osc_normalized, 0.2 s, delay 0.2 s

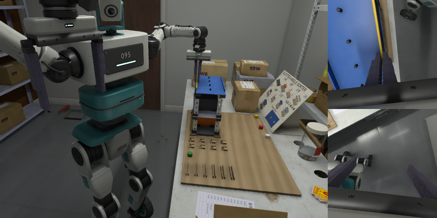R 370 -348 489, 0 0 -100, 0 -100 0, 128. L 194 475 279, 0 1 -100, -85 -53 0, 5. Base. Camera 833 -583 684, -58 69 -44, 77 64 1

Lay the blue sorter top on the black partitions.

[0.000, 0.000, 0.000, 0.000, 0.000, 0.000, -1.00, -0.004, -0.002, 0.001, 0.000, 0.000, 0.000, 1.00, 0.000, 0.000, 0.000]
